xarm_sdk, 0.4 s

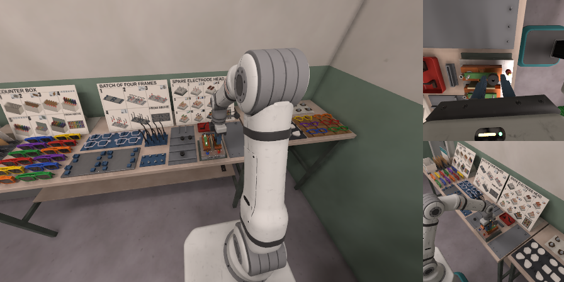R 536 12 91, 0 1 -100, -100 -8 0, 31. Base. Camera 4 136 616, 70 -12 -70, -17 -99 0
arm.set_servo_cartesian([535.7, 11.6, 91.1, 179.8, 0.4, -85.2])
arm.set_gripper_position(236)
base.move(0.0, 0.0, 0.0)

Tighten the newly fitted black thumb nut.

arm.set_servo_cartesian([535.4, 11.5, 90.8, 179.9, 0.3, -75.6])
arm.set_gripper_position(97)
